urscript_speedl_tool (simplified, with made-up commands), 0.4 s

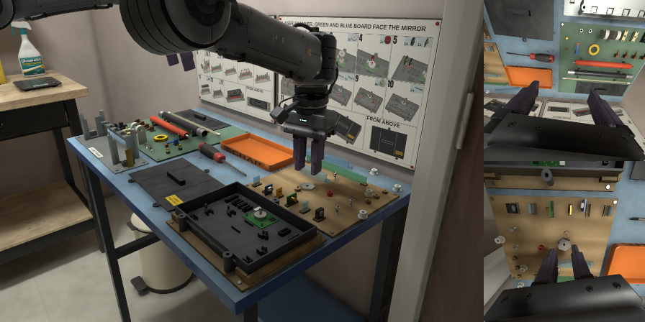R 129 332 695, 1 100 -1, -77 1 64, 28. L -164 150 956, 16 98 10, -53 0 85, 94. Base. Camera 385, -1 41 91, 100 3 0

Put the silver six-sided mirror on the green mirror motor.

right: speedl(in_tool([0.000, 0.000, 0.013, 0.00, 0.00, 0.00]), a=5)
right: rq_move(155)
left: speedl(in_tool([0.000, 0.000, 0.000, 0.00, 0.00, 0.00]), a=5)
left: rq_move(0)
set_base([0.000, 0.000, 0.000])
